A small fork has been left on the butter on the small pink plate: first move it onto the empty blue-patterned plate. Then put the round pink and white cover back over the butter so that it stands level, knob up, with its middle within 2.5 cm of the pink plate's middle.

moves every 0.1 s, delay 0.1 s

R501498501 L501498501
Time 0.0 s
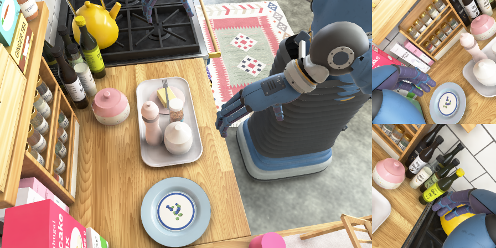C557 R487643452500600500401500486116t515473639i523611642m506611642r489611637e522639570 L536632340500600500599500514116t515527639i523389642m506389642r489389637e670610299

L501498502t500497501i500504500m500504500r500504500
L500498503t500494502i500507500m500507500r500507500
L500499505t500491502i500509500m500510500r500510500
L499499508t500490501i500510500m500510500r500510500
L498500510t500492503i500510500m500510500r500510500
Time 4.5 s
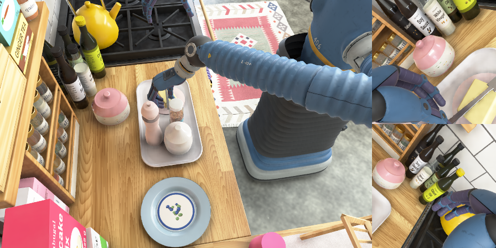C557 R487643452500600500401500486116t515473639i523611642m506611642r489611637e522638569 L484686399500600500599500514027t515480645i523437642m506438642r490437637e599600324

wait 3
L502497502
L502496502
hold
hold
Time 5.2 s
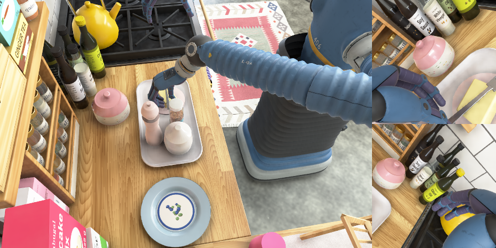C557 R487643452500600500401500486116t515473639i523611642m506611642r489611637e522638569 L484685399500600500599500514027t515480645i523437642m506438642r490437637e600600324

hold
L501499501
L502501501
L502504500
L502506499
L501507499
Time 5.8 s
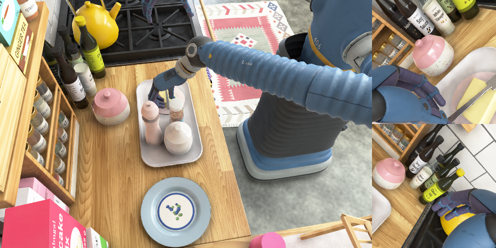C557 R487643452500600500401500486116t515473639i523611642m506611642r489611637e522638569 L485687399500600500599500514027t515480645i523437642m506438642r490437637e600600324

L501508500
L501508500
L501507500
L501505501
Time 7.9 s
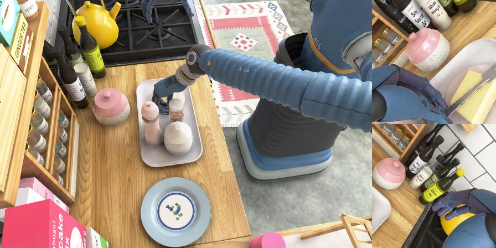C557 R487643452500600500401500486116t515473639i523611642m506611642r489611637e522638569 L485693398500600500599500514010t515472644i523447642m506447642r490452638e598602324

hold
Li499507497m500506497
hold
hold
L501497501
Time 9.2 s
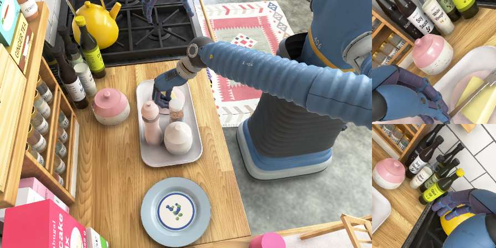C557 R487643452500600500401500486116t515473639i523611642m506611642r489611637e522638569 L485686399500600500599500514000t515462644i522451640m506452640r490452638e600600324

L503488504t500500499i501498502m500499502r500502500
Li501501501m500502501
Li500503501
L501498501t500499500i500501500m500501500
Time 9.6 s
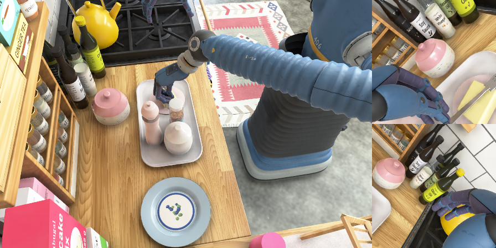C557 R487643452500600500401500486116t515473639i523611642m506611642r489611637e522638569 L486682400500600500599500514000t515462643i523450642m506453642r490454638e601598324

L501498501i500499499m500499499r500499500
L501499501499500501500t499505501i500495500m500494500r500493500
L501500501499500502500t499512501i500490500m500490500r500487500
L501501501499500504500t500515501i500490500m500487500r500486500
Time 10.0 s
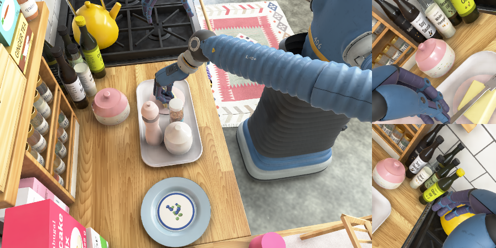C557 R487643452500600500401500486116t515473639i523611642m506611642r489611637e522638569 L486682400500600500599500514000t515464643i523449642m506451642r490452637e601598324

L501503500498500505500i500493500
L501506499497500506500
L501507499496501507500
L502508500496501508500
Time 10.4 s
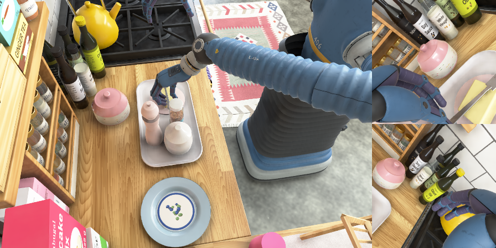C557 R487643452500600500401500486116t515473639i523611642m506611642r489611637e522638569 L486684399493600497599508514024t515478644i523439642m506439642r490438637e602598324

L501508500496500509500
L501509501496500509500
L501509501496500509500
L502508500496501508500
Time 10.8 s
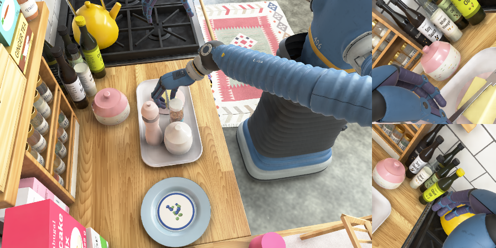C557 R487643452500600500401500486116t515473639i523611642m506611642r489611637e522638569 L485688399480598491597521513025t515478644i523439642m506438642r490438637e601600323

L502507500497500506500
L501507501
L500506501
L501505501
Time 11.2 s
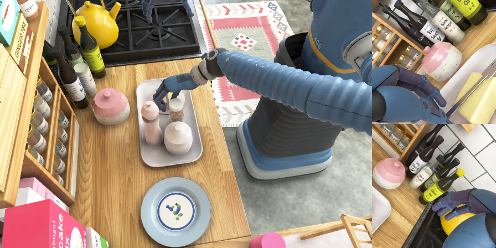C557 R487643452500600500401500486116t515473639i523611642m506611642r489611637e522638569 L485692398472595488595529512025t515478644i523439642m506438642r490438637e600603322

L501503501
L501501501
hold
L501499501
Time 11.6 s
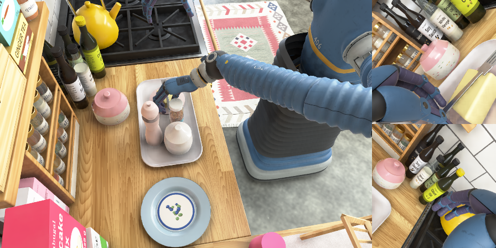C557 R487643452500600500401500486116t515473639i523611642m506611642r489611637e522638569 L485694398472595487595529512025t515478644i523439642m506438642r490438637e599604321

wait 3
L501498502t500497500i500504500m500503500r500503500
L502497502t500495500i500506500m500505500r500505500
Li500506500m500505500r500505500
Lt500496500i500506500m500505500r500505500
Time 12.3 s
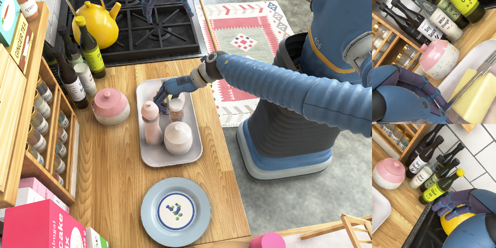C557 R487643452500600500401500486116t515473639i523611642m506611642r489611637e522638569 L485695398472595487595529512019t515476645i523443643m506441642r490441638e599604322

Lt500496500i500506500m500505500r500505500
Lt500496500i500506500m500505500r500505500
Lt500501500i499501499m500502500r500505500
L501497502t500492500i498506497m500502499r500506500
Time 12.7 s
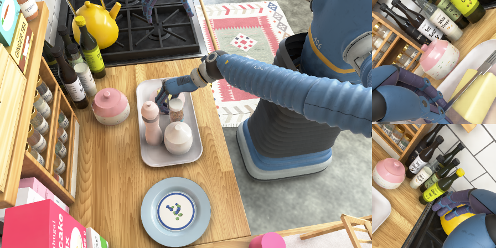C557 R487643452500600500401500486116t515473639i523611642m506611642r489611637e522638569 L485694398472595487595529512010t515472644i524448643m506447643r490448638e599604321

L501496502t501481499i498510495m500504497
L501494501t501477498i498512495m499505497
L501492501t501486499i498510496
L501490502t502491498i497513495m500506498r500503500
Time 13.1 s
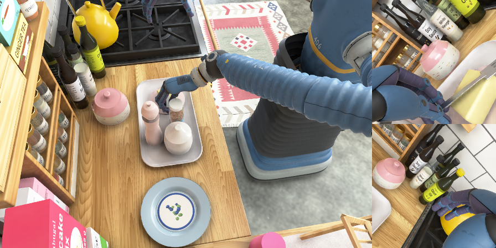C557 R487643452500600500401500486116t515473639i523611642m506611642r489611637e522638569 L485694398472595488595529512000t514462644i523451642m506450641r490453638e600603322

L501489502t501497499i499507498m500503500r500501500
L501489501t502495499m500503500
L502490501t502493499i499506498m500503500
L501491502t502492499
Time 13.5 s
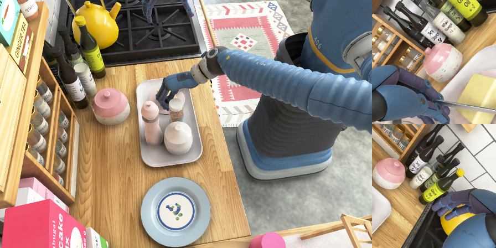C557 R487643452500600500401500486116t515473639i523611642m506611642r489611637e522638569 L485690398472595487595529512000t514463644i523455641m506453641r490455638e601601322

L501492503t501491499m500503499
L501493502i498508498m500503499r500504500
L501494501
L501496501t502490499m500504499
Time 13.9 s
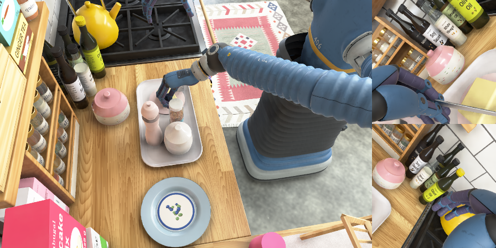C557 R487643452500600500401500486116t515473639i523611642m506611642r489611637e522638569 L485687399472595487595529512000t514463643i523455642m506454641r490456638e602600322

hold
Lt502489499
Li498508497
hold
